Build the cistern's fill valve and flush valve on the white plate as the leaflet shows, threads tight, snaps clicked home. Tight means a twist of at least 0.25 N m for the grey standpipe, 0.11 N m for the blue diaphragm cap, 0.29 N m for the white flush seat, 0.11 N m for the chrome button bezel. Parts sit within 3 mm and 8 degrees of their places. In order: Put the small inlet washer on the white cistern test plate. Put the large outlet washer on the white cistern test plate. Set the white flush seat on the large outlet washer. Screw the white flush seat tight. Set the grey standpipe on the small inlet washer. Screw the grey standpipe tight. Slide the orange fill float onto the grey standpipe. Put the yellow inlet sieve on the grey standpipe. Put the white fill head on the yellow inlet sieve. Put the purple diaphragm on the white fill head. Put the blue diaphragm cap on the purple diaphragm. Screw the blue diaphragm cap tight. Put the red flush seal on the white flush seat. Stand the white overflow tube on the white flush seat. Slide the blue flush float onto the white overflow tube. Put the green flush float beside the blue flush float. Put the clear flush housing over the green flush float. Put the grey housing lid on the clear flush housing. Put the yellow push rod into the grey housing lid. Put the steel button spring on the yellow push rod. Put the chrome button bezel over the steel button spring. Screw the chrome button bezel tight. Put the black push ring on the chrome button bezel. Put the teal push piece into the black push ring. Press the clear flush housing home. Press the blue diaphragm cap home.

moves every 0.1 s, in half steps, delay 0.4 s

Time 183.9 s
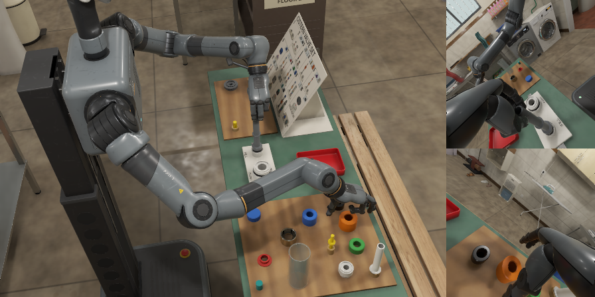C545 R573809486500600499599501516096t517487622i529606624m506607624r487540567e465753448 L509780567499600501502499600011t516467623i525437625m506441624r487458557e433749634

L494498502502504499500
hold
R498496501
hold
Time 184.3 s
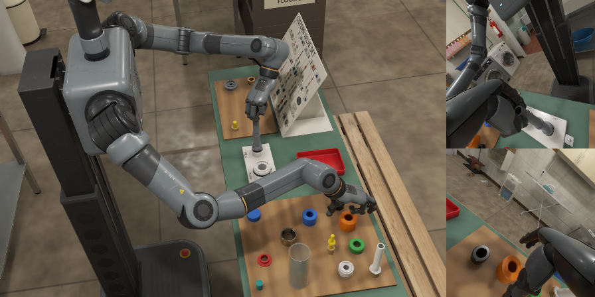C545 R574810486499600499599501516096t517487622i529606624m506607624r487540567e465753448 L508781566499600501554500584011t516467623i525438625m506442624r486457556e447743629

hold
hold
hold
hold
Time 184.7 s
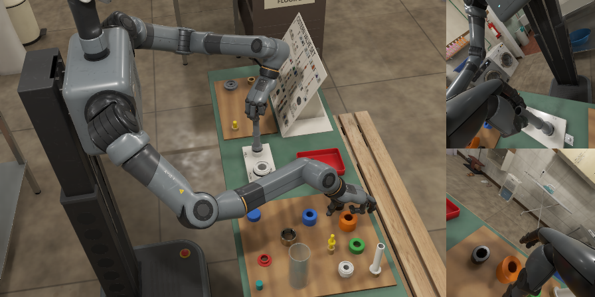C545 R574809486500600499599501516096t517487622i529606624m506607624r487540567e465753448 L508780567500600501554499584011t516467623i525438625m506441624r486457556e448743628

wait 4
R496498498 L494500499t509464482
R496504498500502500500t500511502i499492501m500495500 Lt506476490i499515494m500512494
R496524498t500512502i499487501m500490500 L496500501500496500500t501494498i500504499m500503499
R496542498i499493501m500487501 L496500501500488500500t500501500i500499500m500499500
R496544498t500507500i500495500m500494500 L496500501502474499500t500501500i500498500m500498500
R498532501i500497500m500495500 L496500501502456499500t500501500i500497500m500497500
R498516501t500503500i500499500m500499500 L497502500502426499500t501501500i500497500m500497500
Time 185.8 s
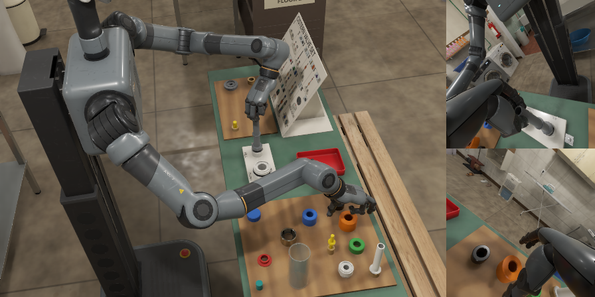C545 R573810486499600499599501515094t517492623i529601625m506605624r487540567e465753449 L508780566500600501554499584011t516468623i525438625m506442624r486457556e448743628

Rt499500500i500499500m500497500 L497500502500402500500t501504500i501494500m500492500r500501502e420532529
Ri500499500 L496498501500392500500t502505500i500497500r500501505
L497498500500388497500t501504500r500500506
L500498500500388497500t501501500r500501505e422538501
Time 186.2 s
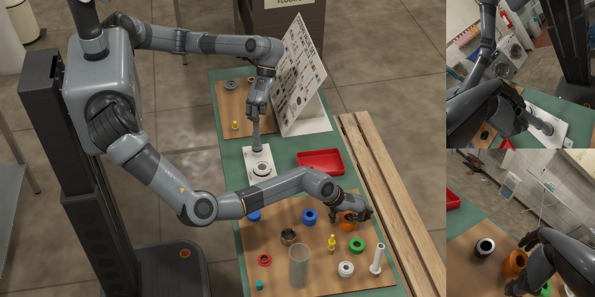C545 R573819486499600499599501515075t517502623i528593625m506595624r487540567e465755451 L508781567499600502532499595017t515471623i525435625m506439624r486457556e444745630

L500498497500390497500r500501505
L500498497499390496500r500501504e451552461
L500496497499390496500r500501503
R500500500 L499496498500388497500
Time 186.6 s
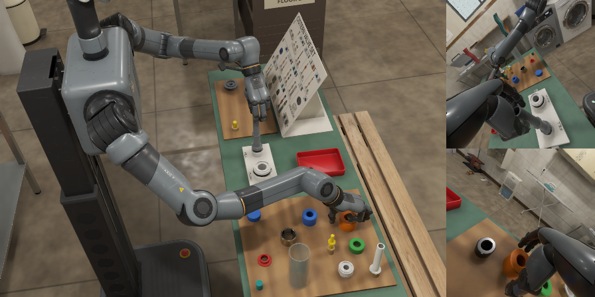C545 R573819485499600499599501515074t516501623i528592625m506593625r487540567e465755452 L508781568497600502447497585027t516475623i525432625m506432624r487458562e424753635

L500496497500388497500
L500496497502390496500
L500496497502390496500
L502496499502390496500
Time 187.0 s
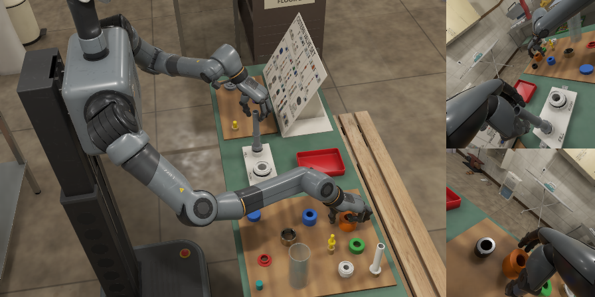C545 R573819485499600499599501515074t516501623i528592625m506593625r487540567e465755451 L508781569497600500405497531027t517475623i525432625m506432624r487460566e417761629

L500496500502402496500
L499496498500442497500
hold
R500498503 L500496503502496499500
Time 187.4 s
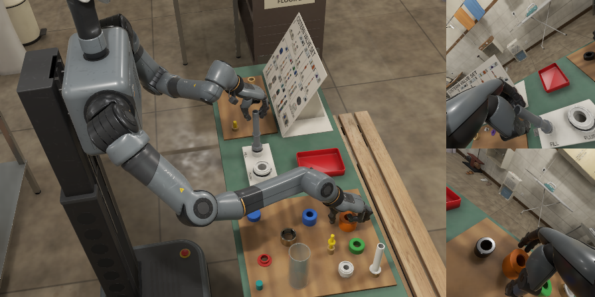C545 R573819485500600499599501515074t516501623i528592625m506593625r487540567e465755452 L507781569498600499417498444027t517475623i525432625m506432624r487460566e423771605

hold
hold
L500500500
hold
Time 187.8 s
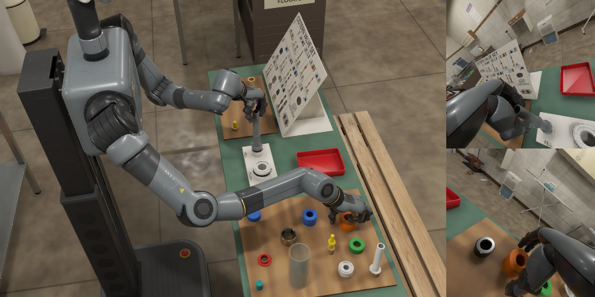C545 R573819485499600499599501515074t516501623i528592625m506593625r487540567e465755452 L506781569499600499433499425027t517475623i525432625m506432624r487460566e426772598

L500500500
hold
hold
hold
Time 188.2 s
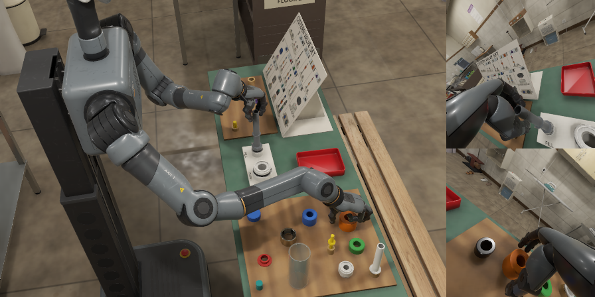C545 R573819485499600499599501515074t516501623i528592625m506593625r487540567e465755452 L506781569499600500434499425027t517475623i525432625m506432624r487460566e426772598

Rt500505500i500497500m500496500 L500498500500502500500t500497501i500504500m500503501
Rt500506500i500495500m500495500 L500496500500504500500t500496501i499505500m500504501
Rm500495500 L500498500500504500500t500496500i499506500m500505500
Rt500505500i500495500m500495500 L500498500500504500500t500495500i500501500m500506500
Rt500505500i500495500m500495500 L499498498500506500500t500494500m500506500
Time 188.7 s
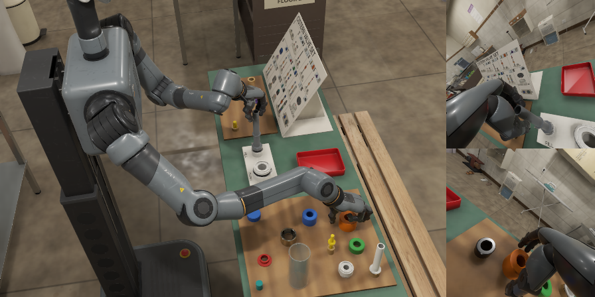C545 R573819485499600499599501515074t516501623i528592625m506592625r487540567e465755452 L506781569499600500434499425026t517475623i525432625m506432624r487460566e426772598

R499500498t500505500i500495500m500495500 L499498498500510500500m500506500
Rt500505500i500495500m500495500 L499500498500518500500t500499499i500503499m500502499
Rt500504500i500495500m500495500 L500500500500528500500t502486495i499511497m500509495r500500499
Rt500504500i500495500m500495500 L500500500500542500500t503471487i499518494m500515491r500500497
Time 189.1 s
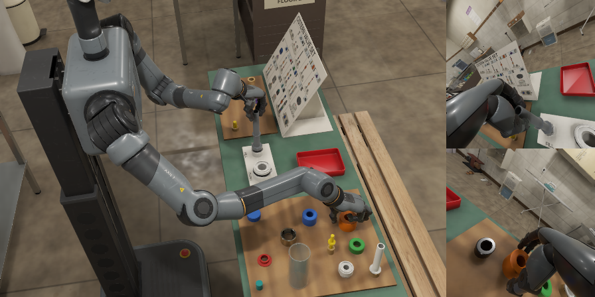C545 R573819486499600499599501515063t516507623i527587625m506587625r487540567e465755452 L507780569499600500432499427018t517471624i525435625m506437625r487460566e426772599

Rt500504500i500495500m500495500 L501500502498560501500t505462480i498522491m500520489
Rt501500500i500499500m500499500 L501500502498578501500t503469486i499517494m500516492r500500497e468482576
Rt501507499i500497499m500497499r500500499 L501500502499592498500t503472488i499515495m500514493r500500497
Rt501515498i500494499m500494498r500500497 L501500502499596498500t504469485i499517494m500516492r500500497
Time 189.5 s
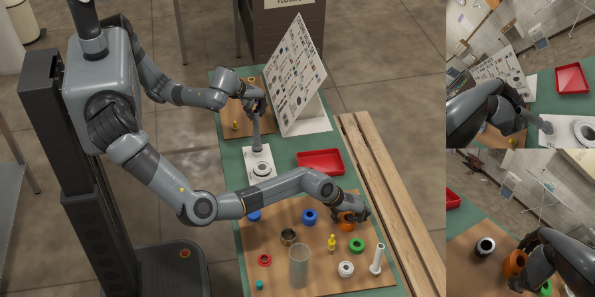C545 R573819485499600499599501515050t516513623i527580625m506580625r487540567e465755452 L507780569499600500420499440013t517467623i525436625m506440625r487460566e423772604

Rt501521497i499491499m500491498 L502500503500598500500t505465483i498519493m500518491r500500497
Rr500500497 L504500502500598500500t505464481i498520492m500519490r500500497
Rt501520497i499489499m500490498r500500497 L504500502498598501500
Rr500500497 L504500499498598501500r500499498
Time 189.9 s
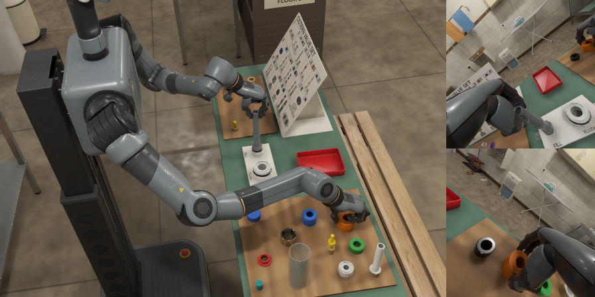C545 R573819485500600499599501515049t517513623i526578625m506578625r487540566e465755452 L508780569499600500401499487011t517467623i525437624m506440624r487460562e418768617

Rr500500497 L504500499500598500500
Rr500500497 L504500499501598502500e560458516
L506500498501600502500r500499499
Rr500501497 L505500497500600503500
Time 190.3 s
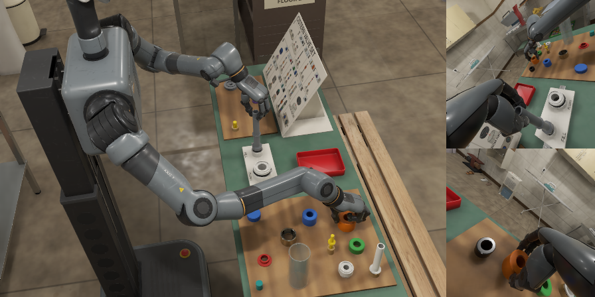C545 R573819485500600499599501515046t516516623i526578625m506578624r487540562e465755452 L509780569500600501423499564011t517466623i525437624m506440624r487460559e420756634

L505500497500598503500
L505500497501600502500
Rt502520497r500501499 L502500496500594500500
L500498497501560502500t500464482i498521492m500517491r500499499
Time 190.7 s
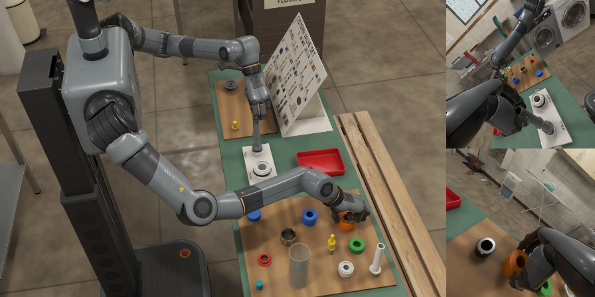C545 R573819485500600499599501515045t516516623i526578625m506578624r487541559e465755452 L509780568501600501485499599011t518467623i525438624m506440624r487459557e433747636

hold
hold
R498500501 Lt496464482i498523491m500514492
Lt496472488i499517494m500511494
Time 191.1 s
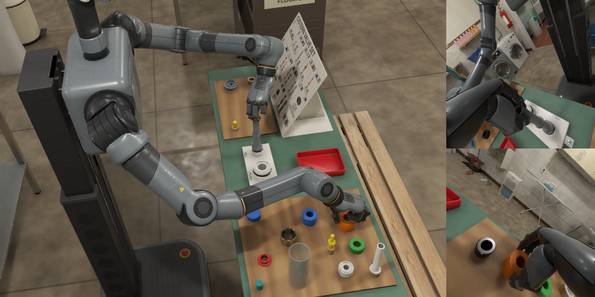C545 R573819485500600499599501515045t516515623i526578625m506578624r487542557e465755452 L509780567501600500550499586010t523466623i525436625m506443624r487458557e447742629

L497500500502498499500t500490497i500506498m500504498
L496500501502492499500t506501500i500499500m500498501
L496500501501480502500t506502500i500499500m500497501
L496500501501464502500t505501500i500498500m500496501
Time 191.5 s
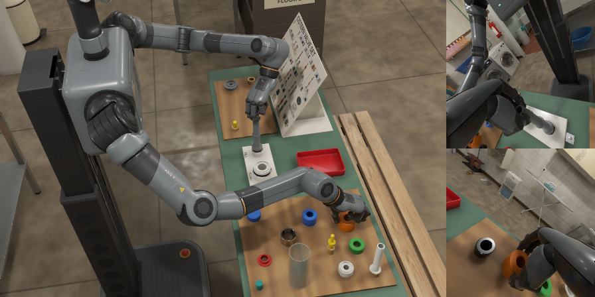C545 R573819485499600499599501515045t516515623i526577625m506578624r486542556e465755452 L509780567501600500554499584009t517466623i525436625m506445623r486457556e448742629

L495500503501438502500t503501500i500498500m500496500
L495500503500414500500t501504500i501495500m500491500r500501502e427528529
L497502502500402500500t497511500i501490500m500486500r500501505
L497502502500398500500t496515500i501486500m500481500r500502508
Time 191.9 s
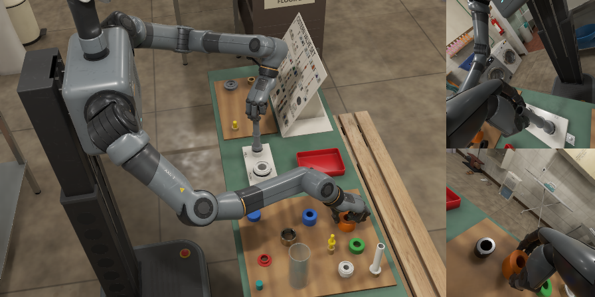C545 R573819485499600499599501515045t516515623i526577625m506578624r486542556e465755452 L509780566501600501544499590014t520469623i525434625m506443624r486457556e445743631

L498500501500398500500t496517500i501484499m500482500r500502507
L499500498500400500500t497512500i501491499m500488500r500501505e437538493
L498502497500400500500i500497500r500500503
L499502498498402501500
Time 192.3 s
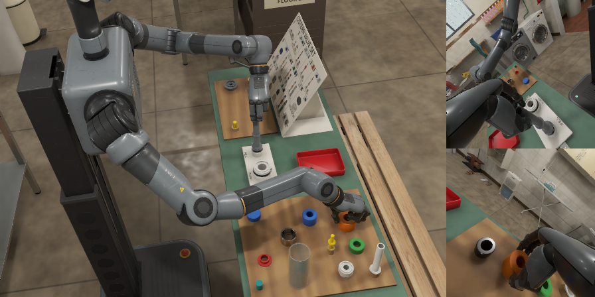C545 R573819486499600499599501515045t516515623i526577625m506578624r486542556e465755452 L509780568500600501493499600025t522474623i526429625m506434624r487458558e433747636

R500500497 L500506503483420507500
L500514507466440514500
L502518513456450514500
L502518513452450512500
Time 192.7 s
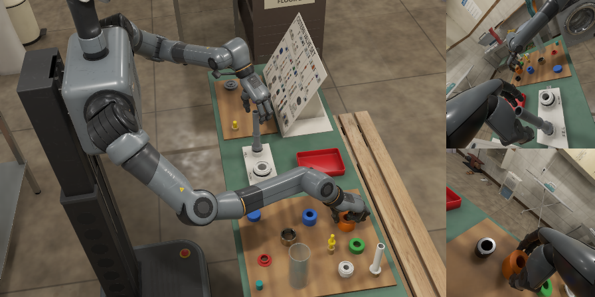C545 R573819486499600499599501515045t516515623i526577625m506578624r486542556e465755452 L509781569498600500422498562058t517490623i527416625m506416624r487460566e418757633

L498520511451450507500
L497524510453452503500
R500500503 L496542505464464501500
R500500500 L497562500477478499500
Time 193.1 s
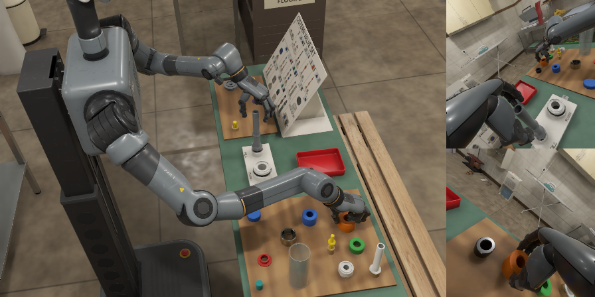C545 R573819485499600499599501515045t516515623i526577625m506578624r486542556e465755452 L508783570494597478404500526058t517491623i527416625m506416624r487460566e411763628

L498580497489488498500
L497588495
L498584494
L500574497
